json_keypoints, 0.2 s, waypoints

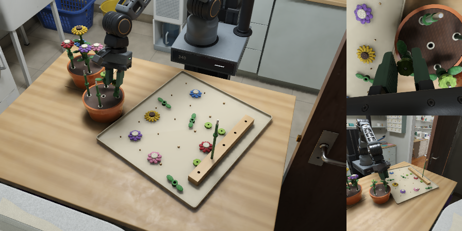R 609 -147 154, 36 3 -93, 8 -100 0, 24. Base. Camera 1383 331 898, -66 -23 -71, -34 94 2
{"arm": {"points": [565.6, -150.7, 266.2, 606.9, -125.4, 154.2, 610.6, -169.4, 154.3]}, "base": [0.0, 0.0, 0.000]}

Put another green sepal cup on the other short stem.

{"arm": {"points": [566.1, -151.0, 259.3, 607.2, -127.8, 147.2, 610.5, -167.0, 147.2]}}
